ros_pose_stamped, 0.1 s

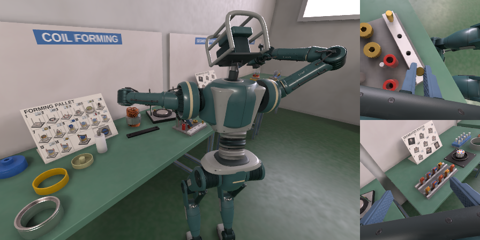R 403 -321 444, 89 0 -47, 1 -100 0, 110. L 294 109 80, -3 -58 -82, -100 5 0, 14. Base. Camera -675 419 599, 88 -21 -43, -23 -97 2
right_pose: {position: {x: 0.4028, y: -0.3209, z: 0.4443}, orientation: {x: -0.856, y: -0.003, z: -0.517, w: 0.001}}
right_gripper: {position: 0.1100}
left_pose: {position: {x: 0.2939, y: 0.1093, z: 0.0802}, orientation: {x: 0.656, y: -0.692, z: 0.209, w: 0.219}}
left_gripper: {position: 0.0143}
base: {forward: 0.0000, left: 0.0000, turn_left: 0.000}

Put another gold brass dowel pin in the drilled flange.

right_pose: {position: {x: 0.4026, y: -0.3207, z: 0.4444}, orientation: {x: -0.856, y: -0.003, z: -0.517, w: 0.001}}
left_pose: {position: {x: 0.3024, y: 0.1425, z: 0.0922}, orientation: {x: 0.683, y: -0.665, z: 0.217, w: 0.210}}
left_gripper: {position: 0.0003}
base: {forward: -0.0003, left: 0.0000, turn_left: 0.000}
